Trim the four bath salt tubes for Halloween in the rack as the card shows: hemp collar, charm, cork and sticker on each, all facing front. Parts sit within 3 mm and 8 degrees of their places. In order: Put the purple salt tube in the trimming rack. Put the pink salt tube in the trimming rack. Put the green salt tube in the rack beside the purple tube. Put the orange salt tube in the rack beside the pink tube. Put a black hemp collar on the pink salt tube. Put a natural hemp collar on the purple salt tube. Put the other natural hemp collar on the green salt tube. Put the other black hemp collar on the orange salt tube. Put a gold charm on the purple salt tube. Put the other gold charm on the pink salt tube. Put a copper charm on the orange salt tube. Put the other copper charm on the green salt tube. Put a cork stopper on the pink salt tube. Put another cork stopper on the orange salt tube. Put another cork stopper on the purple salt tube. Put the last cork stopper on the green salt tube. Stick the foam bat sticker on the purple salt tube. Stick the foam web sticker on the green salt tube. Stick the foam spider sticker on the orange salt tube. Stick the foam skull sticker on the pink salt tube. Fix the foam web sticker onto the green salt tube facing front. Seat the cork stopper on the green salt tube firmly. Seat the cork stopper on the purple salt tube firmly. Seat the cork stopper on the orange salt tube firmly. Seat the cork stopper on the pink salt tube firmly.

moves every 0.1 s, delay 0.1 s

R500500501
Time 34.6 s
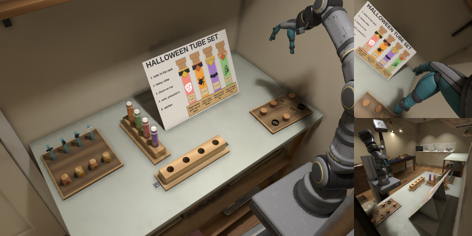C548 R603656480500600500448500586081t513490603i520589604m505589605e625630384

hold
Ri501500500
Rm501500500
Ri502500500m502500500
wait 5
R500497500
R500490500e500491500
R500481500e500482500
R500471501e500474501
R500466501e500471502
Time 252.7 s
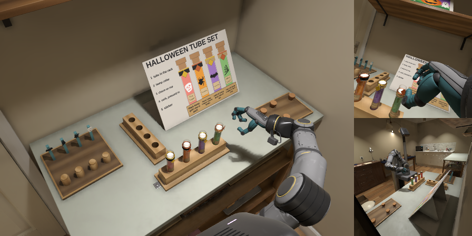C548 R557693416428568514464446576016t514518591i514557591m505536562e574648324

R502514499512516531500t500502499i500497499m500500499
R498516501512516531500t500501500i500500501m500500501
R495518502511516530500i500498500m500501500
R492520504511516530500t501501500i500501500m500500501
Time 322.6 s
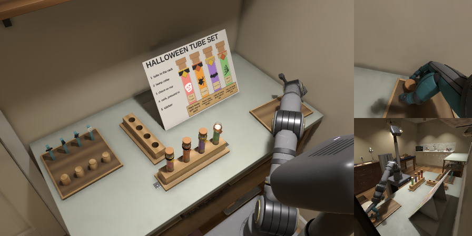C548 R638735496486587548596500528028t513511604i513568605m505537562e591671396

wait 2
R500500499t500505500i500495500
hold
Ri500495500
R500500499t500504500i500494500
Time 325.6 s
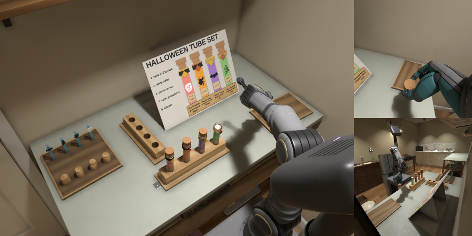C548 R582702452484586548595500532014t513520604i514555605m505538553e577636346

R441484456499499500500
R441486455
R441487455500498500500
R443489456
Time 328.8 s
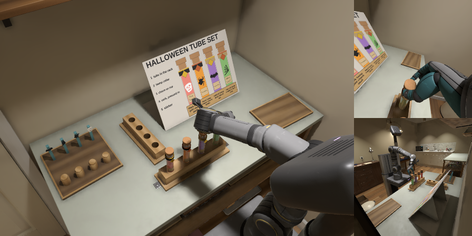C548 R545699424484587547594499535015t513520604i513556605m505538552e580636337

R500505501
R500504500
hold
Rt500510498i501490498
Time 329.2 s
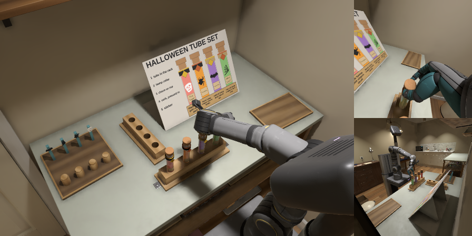C548 R545700424484587547594499535015t514520604i513556605m505538552e580635337

Rt500512497i502488497
Rt500514497i502487497
Rt500516497i502485496
Rt500508498i501492498
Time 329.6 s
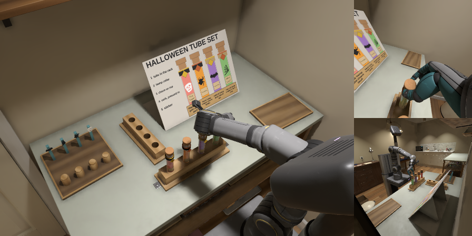C548 R545701424484587547594499535014t514520604i513556605m505538552e580635337

Rt500499500i499500500
Rt500498500i500501500
Rt500498500i500502500
Rt500498500i500502500
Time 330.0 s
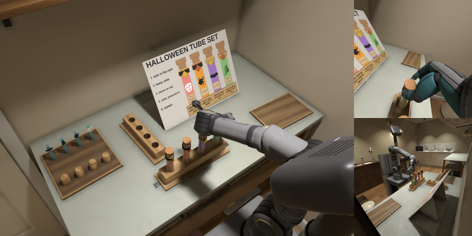C548 R545701424484587547594499535017t514518604i513557606m505538552e580636337

Rt500497500i500503500
Rt500492500i500510500m500499504
Rt499494500i500509500m500500505
Rt499496500m500500505
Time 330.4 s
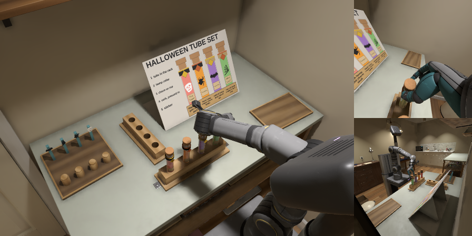C548 R545701424484587547594499535024t514513604i513563606m505537554e580636338

Rm500500505
Rm500500504
Rm500499504
hold
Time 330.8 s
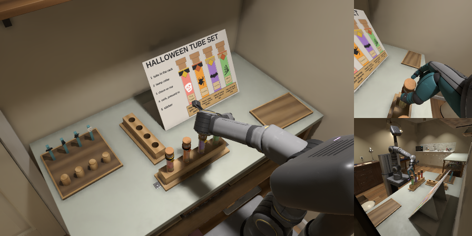C548 R545701424484587547594499535029t513511604i513567606m505537561e580636338

hold
R501495501m500500501
R501486501
R501475501
R501467501
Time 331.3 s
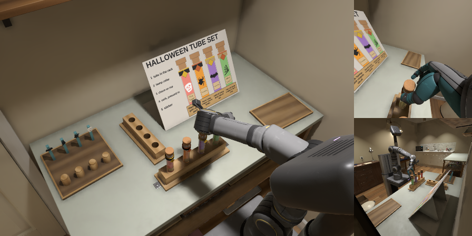C548 R545699424484587547594499535028t513511604i513567606m505536562e580636337

R500464501
R500466500
R500474499
R500484500
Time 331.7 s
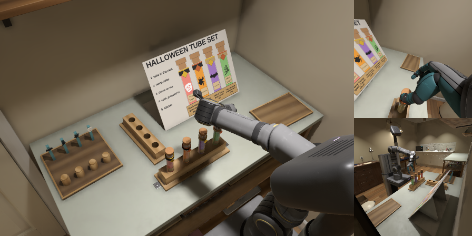C548 R545689424484587547594499535029t513511604i513567606m505536562e582636335

hold
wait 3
Rt500499500i500501500
Rt500495501i500507501
Rt500487501i500514500
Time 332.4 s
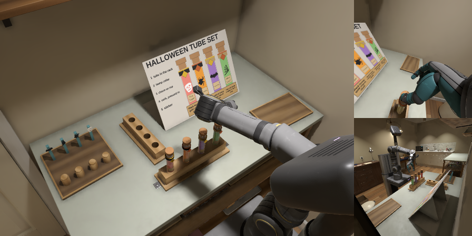C548 R545686423484587547594499535029t513511604i513568606m505536562e583636335

Rt500482500i500517499
Rt500483498i500515497
hold
hold
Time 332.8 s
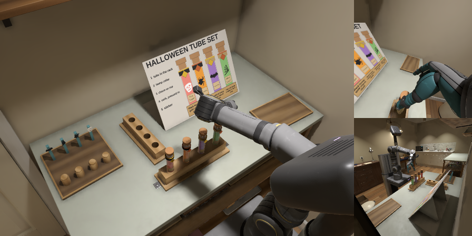C548 R545686423484587547594499535054t513494605i512586605m505536562e583636335

hold
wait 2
R500498500
R500493500e500494499
R500485500e500486499
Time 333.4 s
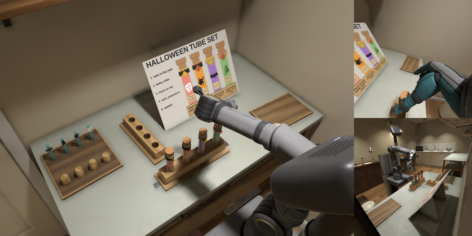C548 R545686423484587547594499535059t513489603i513586605m505536562e583636335

R500475501e500477499
R500467501e501472499
R500465501e501470500
R500466501e501470500
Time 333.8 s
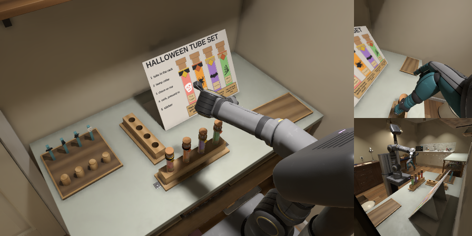C548 R545681423484587547594499535059t513489603i513586605m505536562e583631334

R500469501e500470500
R501471501e500470500
R501472501e500470500
R500476501e499470500
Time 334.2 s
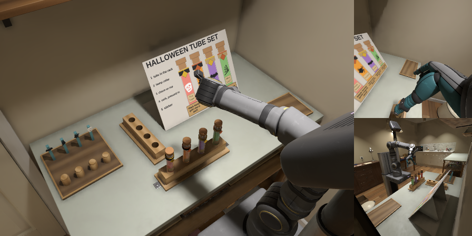C548 R545671423484587547594499535059t513489603i513586605m505536562e583622334

R500483501e499477500
hold
R500497501
hold
